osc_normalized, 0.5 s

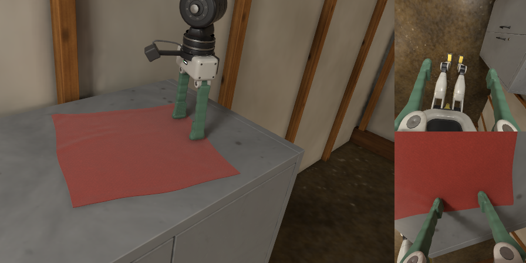R 338 -607 917, 1 0 -100, -31 -95 0, 80. L 433 -22 1164, 0 0 -100, 0 -100 0, 124. Camera 841 -125 1294, -65 -58 -50, -71 69 12

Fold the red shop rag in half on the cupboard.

[-0.059, 0.005, 0.227, 0.000, 0.000, 0.000, -0.29, 0.000, 0.000, 0.000, 0.000, 0.000, 0.000, -1.00]
